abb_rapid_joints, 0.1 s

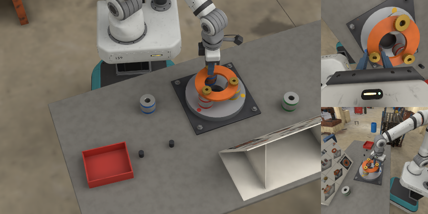R joints -40 12 107 0 60 133, 418 294 105, 1 0 -100, 100 -5 1, 39. Torso joints 354. Camera 1563 77 1559, -56 2 -83, 7 100 -2
MoveAbsJ [-39.6,12.2,107.5,-0.4,60.0,132.6], vmax, fine, tool0;
g_MoveTo 39.2;
Set_torso [353.5];

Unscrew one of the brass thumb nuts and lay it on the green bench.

g_MoveTo 0.2;
